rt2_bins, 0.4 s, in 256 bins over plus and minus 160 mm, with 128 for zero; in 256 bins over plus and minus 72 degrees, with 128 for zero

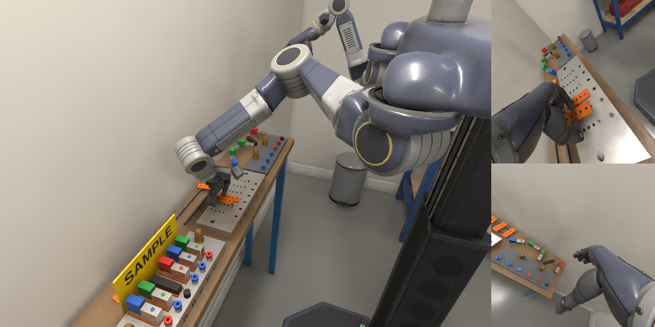R 375 -433 324, 0 0 -100, 100 0 0, 96, tips 15 -12 123, 21 106 124, 4 106 125, -13 107 122, -28 104 102. L 464 46 36, 1 0 -100, 0 100 0, 14, tips 17 -22 106, 18 -57 108, 6 -44 64, -10 -42 58, -22 -41 52. Base. Camera 156 661 581, 30 -80 -52, -93 -36 2

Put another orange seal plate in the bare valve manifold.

0 128 128 128 128 128 128 0 128 128 128 128 128 128 128 128 128 128 128 128 128 128 128 128 128 123 130 121 130 228 128 128 128 128 128 128 128 128 128 128 128 128 128 128 128 128 128 128
